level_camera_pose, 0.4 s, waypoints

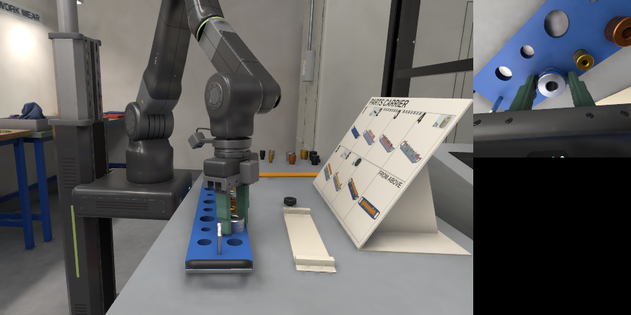R 1 227 538, 4 100 -4, 54 1 84, 46. Base. Camera 264, 0 20 98, 100 -2 0
R500557385504600496554501584046 B500500500

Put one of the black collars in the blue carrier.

R501548386504600497556501583046
